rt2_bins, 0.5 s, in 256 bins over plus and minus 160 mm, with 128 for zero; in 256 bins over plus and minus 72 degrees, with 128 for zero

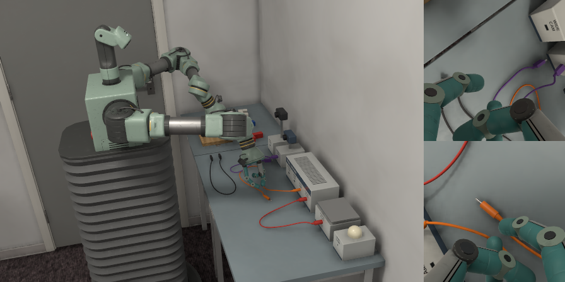R 531 -166 53, 18 -44 -88, -34 81 -48, 22, tips 0 28 102, 12 7 146, -12 7 146. L 480 177 138, 47 -2 -88, 88 -5 47, 31, tips 0 -29 103, 18 -10 146, -19 -10 146. Base. Camera 123 -1620 1033, 14 88 -46, 98 -19 -7

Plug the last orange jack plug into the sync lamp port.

0 133 115 104 129 128 126 217 128 128 127 128 128 128 128 128 128 128 128 128 128 128 128 198 128 128 128 128 128 128 128 128 128 128 128 128
